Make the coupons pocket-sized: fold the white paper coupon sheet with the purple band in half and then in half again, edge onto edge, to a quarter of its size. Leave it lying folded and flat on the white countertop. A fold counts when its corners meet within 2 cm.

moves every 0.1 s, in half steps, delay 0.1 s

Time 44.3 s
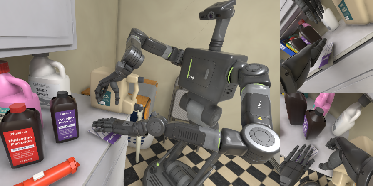C522 R472573396504599490403507524070t515504625i521589625m504590625r488590622l472592608e496507472 L485607375458590512586543472029t555396574i527357597m504347603r483355597l460377585e598559332

L521490498502514499500e496430478
L520490496500512500500t499500500e488418481
L518490502502510499500t497499500e473400487
L518490502502510499500t495498500e456376498
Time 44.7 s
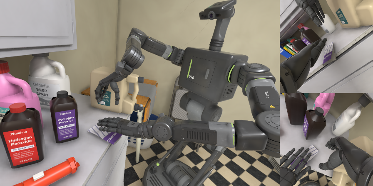C522 R471573396504599490403507524070t515504625i521589625m504590625r488590622l472592608e496507472 L489605373459590516583544465030t557397575i527357597m504347602r483355597l460377585e596544329

L520490490500510500500t496498500e451368511
L516490481497504499500t501500500e467404513
Lt501500500e486456508
Lt501500500
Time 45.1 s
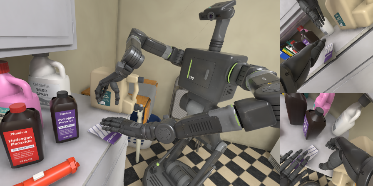C522 R471573396504599490403507524070t515504625i521589625m504590625r488590622l472592608e496507472 L492603371460590519581544462029t554395575i527357597m504347602r483355597l460377585e590526330

Lt501500500
hold
Lt501500500
Lt501500500
L500498506t499500500
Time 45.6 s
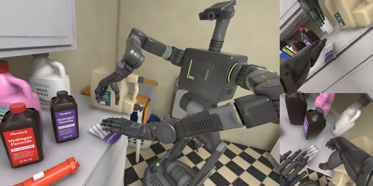C522 R472573396504599490403507524070t515504625i521589625m504590625r488590622l472592608e496507472 L492604371461590518581543461029t556396575i527357597m504347602r483355597l460377585e590527330

Lt501500500
L502498506t499500500
Lt501500500
Lt499500500
